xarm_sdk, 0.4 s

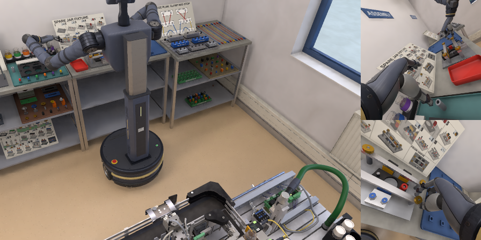R 455 -80 87, 0 0 -100, 100 -10 0, 1, tips 1 36 125, 30 59 125, 6 45 69, -10 42 62, -22 41 56. L 582 329 143, 15 -48 -86, -25 83 -50, 96, tips 15 12 123, 21 -106 124, 4 -106 125, -13 -107 122, -28 -104 102. Base. Camera -1597 701 1247, 61 -45 -65, -53 -84 8
right.set_servo_cartesian([454.6, -79.9, 87.4, 179.7, -0.1, 84.3])
right.set_gripper_position(7)
right.move_thumb(1.4, 36.1, 124.6)
right.move_index(29.5, 59.0, 125.1)
right.move_middle(6.5, 44.7, 69.0)
right.move_ring(-9.8, 42.2, 61.8)
right.move_little(-21.7, 41.5, 55.9)
left.set_servo_cartesian([581.7, 328.7, 143.1, -149.8, 0.0, -162.9])
left.set_gripper_position(850)
left.move_thumb(15.0, 12.0, 123.1)
left.move_index(21.1, -105.7, 124.2)
left.move_middle(4.0, -106.2, 125.3)
left.move_ring(-12.5, -106.9, 121.5)
left.move_little(-28.1, -104.4, 102.2)
base.move(0.0, 0.0, 0.0)

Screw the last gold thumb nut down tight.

right.set_servo_cartesian([454.6, -79.9, 87.5, 179.7, -0.1, 84.3])
right.set_gripper_position(0)
right.move_thumb(12.5, 40.1, 124.0)
right.move_index(23.0, 53.1, 122.6)
right.move_middle(6.5, 44.7, 68.2)
right.move_ring(-9.8, 42.2, 61.9)
right.move_little(-21.6, 41.5, 55.9)
